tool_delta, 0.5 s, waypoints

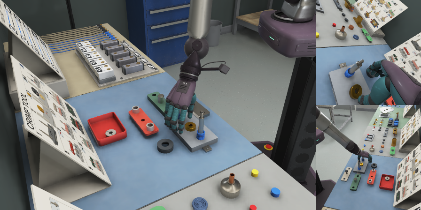R 66 561 723, 0 100 0, -48 0 -88, 69, tips 15 5 125, 21 89 126, 3 89 125, -13 89 122, -27 91 109. Camera 1401, -2 56 83, 100 4 0

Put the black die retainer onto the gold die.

R470576510500500500503t500498500i500501500m500501500r500502500l500501500
